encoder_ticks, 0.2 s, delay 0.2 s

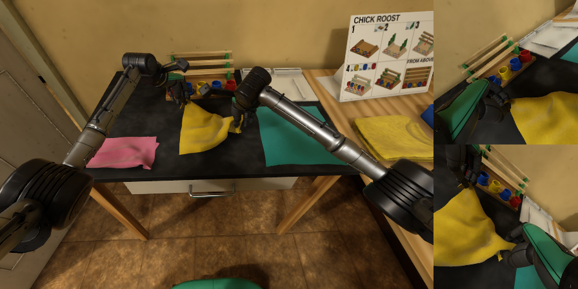R joints 57 27 -53 95 26 -86 55, 581 -94 856, -5 0 -100, 99 -11 -5, 0, tips 17 45 122, 24 56 126, 4 53 125, -12 49 122, -27 51 109. L joints 60 9 -29 61 36 -67 10, 691 77 864, -5 -22 -97, -97 23 0, 0, tips 17 -47 121, 21 -60 126, 4 -53 124, -12 -51 122, -28 -53 109. Torso joints 233. Base. Head -3 42. Camera 142 -4 1280, 64 -4 -76, -5 -100 1
2695,2359,1440,3133,2344,1072,2671,0,17,45,122,24,56,126,4,53,125,-12,49,122,-27,51,109,2726,2156,1724,2738,2453,1291,2166,0,17,-47,121,21,-60,126,4,-53,124,-12,-51,122,-28,-53,109,233,0,0,2048,2014,2526

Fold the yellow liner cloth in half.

2746,2364,1469,3115,2397,1077,2586,0,18,65,112,20,38,119,5,45,122,-12,48,122,-27,50,109,2735,2192,1671,2831,2434,1230,2247,0,19,-65,111,20,-42,119,5,-49,122,-12,-52,122,-28,-53,109,234,0,0,2048,2014,2526
